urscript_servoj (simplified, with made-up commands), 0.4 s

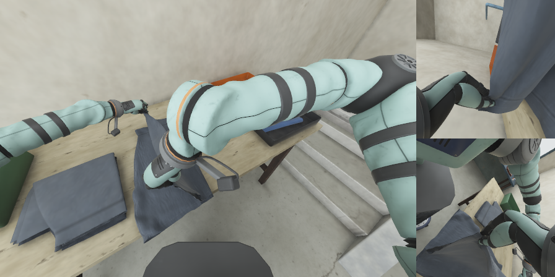R joints 107 36 -67 125 111 -71 20, 293 83 1026, 26 -3 -97, -36 92 -12, 0, tips 9 34 105, 16 43 105, 1 42 107. L joints 65 73 -63 87 119 -15 -59, 660 282 928, 62 -4 -78, -42 82 -38, 0, tips 13 -32 106, 19 -43 106, 3 -40 107. Torso joints 204. Base. Head 0 40. Camera 167 1 1323, 64 0 -77, 0 -100 0
right: servoj([1.8721, 0.6256, -1.1720, 2.1854, 1.9348, -1.2446, 0.3445])
right: rq_move(255)
right: set_thumb([0.009, 0.034, 0.105])
right: set_index([0.016, 0.043, 0.105])
right: set_middle([0.001, 0.042, 0.107])
left: servoj([1.1360, 1.2791, -1.1059, 1.5247, 2.0708, -0.2655, -1.0317])
left: rq_move(255)
left: set_thumb([0.013, -0.032, 0.106])
left: set_index([0.019, -0.043, 0.106])
left: set_middle([0.003, -0.040, 0.107])
set_torso([0.204])
set_base([0.000, 0.000, 0.0000])
set_head([-0.0002, 0.6976])

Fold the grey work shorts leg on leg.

right: servoj([1.9031, 0.5004, -1.2377, 2.1608, 1.8184, -1.2330, 0.4648])
right: rq_move(253)
right: set_thumb([0.015, 0.059, 0.094])
right: set_index([0.016, 0.028, 0.099])
right: set_middle([0.005, 0.031, 0.101])
left: servoj([0.9551, 1.2516, -0.8954, 1.5028, 2.2062, -0.3500, -1.2251])
left: set_thumb([0.014, -0.048, 0.100])
left: set_index([0.017, -0.033, 0.102])
left: set_middle([0.004, -0.034, 0.103])
set_base([0.000, 0.000, -0.0001])
